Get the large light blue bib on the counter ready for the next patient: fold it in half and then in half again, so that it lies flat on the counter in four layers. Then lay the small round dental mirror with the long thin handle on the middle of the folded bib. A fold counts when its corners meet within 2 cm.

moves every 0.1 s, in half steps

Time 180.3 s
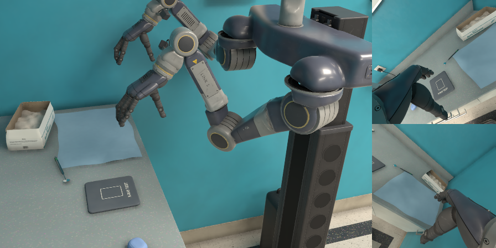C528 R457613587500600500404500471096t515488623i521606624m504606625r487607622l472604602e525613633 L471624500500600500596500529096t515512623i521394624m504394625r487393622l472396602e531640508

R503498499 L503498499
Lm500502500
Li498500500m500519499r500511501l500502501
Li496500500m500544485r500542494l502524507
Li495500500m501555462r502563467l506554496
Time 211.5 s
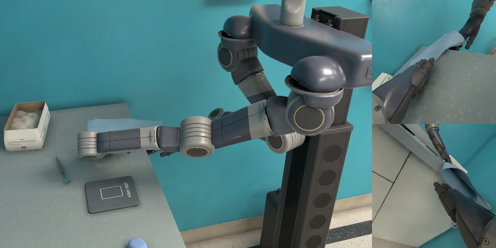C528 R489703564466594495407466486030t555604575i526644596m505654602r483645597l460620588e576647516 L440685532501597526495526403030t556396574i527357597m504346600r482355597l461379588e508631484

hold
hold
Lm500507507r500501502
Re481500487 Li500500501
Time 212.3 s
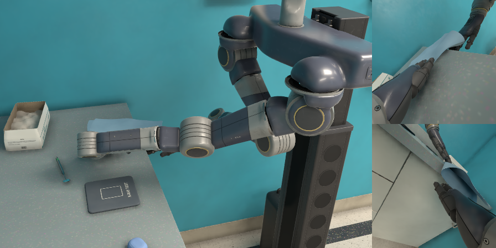C528 R489703564466594495407466486030t555604575i526644596m505654602r483645597l460620588e567647510 L440685532501597526495526404030t556396574i527357597m504346601r482355598l461380589e508631484

R517498513500496500500e464510493
R545498534500488500500e483530522 Lr500499499
R566498552500482500500e493546547 Lm499508508r500499498
R574500559498478499500e490556562 Lr500499498
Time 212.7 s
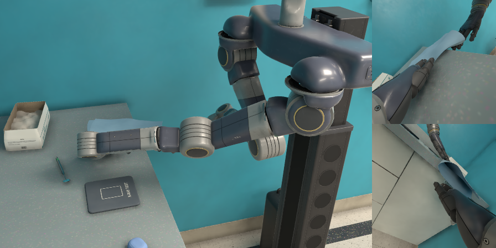C528 R499703572467594492409466476030t555604575i526644596m505654602r483645597l460620588e562652513 L440685532501597526495526404030t556396574i527357596m504346601r482355598l461379588e509631484

R574490559498478499500e484556567 Ll499498497
R569474555499480497500e483550568 Lm500508508r500499498
R554450544501484498500e489538560
R531424524501492496500 Lm500508508
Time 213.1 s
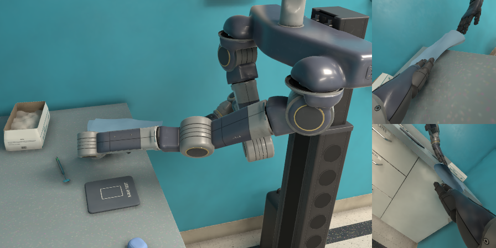C528 R512695583468594488413466465030t555604575i526644596m505654602r483645597l460620588e559663527 L440685532501596526495526404030t556396574i527357596m504347602r482356599l461380588e508631484

R514408509
R504402501500498496500e494518534 Lr500498495
R483416489501500496500e514508526
R452438474502502494500e525498507 L505506498r500497495
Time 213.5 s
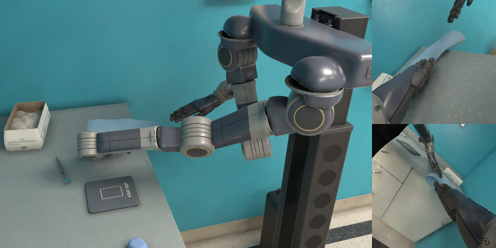C528 R510676582472595489412470464030t555604575i526644596m505654602r483645597l460620588e558666533 L440685532501597526495526404030t556396574i527357596m504346601r482355595l461380588e508631484

R429460461500504496500 Lr500500501
R419480455501504498500 Lm500508509
R415492454501504498500 L505506498496500500500
R415494454501504496500
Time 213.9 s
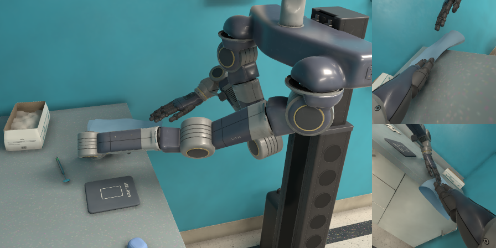C528 R492672572475596490410473466030t555604575i526644596m505654602r483645597l460620588e566664534 L440685532501597526496526404030t556396574i527357596m504346601r482355597l461380588e509632484

R417498459503506497500 L504500500
R423506465503506499500 L504490500
R444520473501504498500 L504484500
R471538485e511496493 L504480500
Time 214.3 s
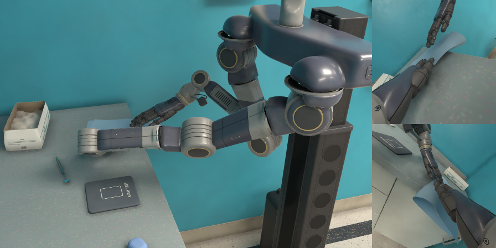C528 R478675566478597492408477469030t555604575i526644596m505654602r483645597l460620588e568666542 L440682532501597525496525403027t556396574i527357596m504352608r482355597l461379588e510632485

R491540495e510490478 L503482499m501503503
R497528501502500501500 L503488499m500497497
R499516504503500497500 Lm500494494
R499512504 Lm500494493
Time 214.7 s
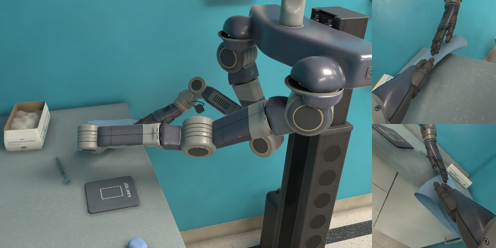C528 R477681566479598493407478469030t555604575i526644596m505654602r483645597l460620588e569665540 L440680532501597524495524403029t556396574i527357596m504349605r482355597l461379588e510632486

R499512502501500498500
R502516501
R502516501 Lm500499499
hold
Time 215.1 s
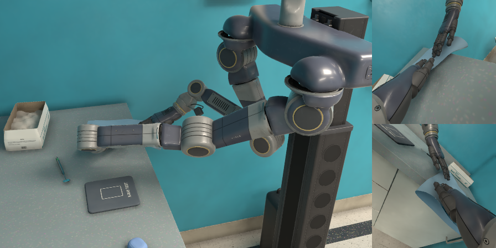C528 R477684567479598493407478469031t555604575i527644596m505656599r483645597l460620588e569665539 L440680532501597524495524403030t556396574i527357596m504347602r482355597l461379588e510632486

hold
Rm499497504
Rm499496504
Ri500499501m499496505r499500501
Rm499495505 L504480500500498500500l500501501
L506456500500494500500l500498497
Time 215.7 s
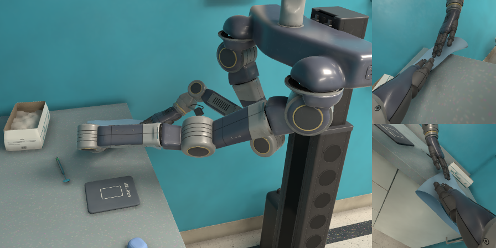C528 R477684567479598493408478469031t555604575i526644596m504655600r482646597l460620588e569665539 L440679532501597524496524403030t556396574i527357596m504347602r482355597l461380588e510632487

Rm500495506r500500499 L507450515501488498500e520506533
Rm500495506r500501498 L506460536499480497500
Rr500500499 L503476556499472497500
R503502499m500494506r500500501 L498492568500468496500
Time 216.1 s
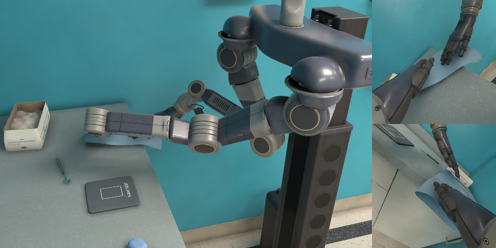C528 R477684567479597493408478469030t555604575i526643597m504655600r482646596l460621588e569665539 L441670539499597524511524403030t556396574i527357596m504347602r482355597l461379588e516635495

Rm500494507 L496498573500468496500
Rm500494507 L498500574499468497500l499498497
Rm500493507r501500500 L498512570501472498500
Rr501500500 L497528561501476498500
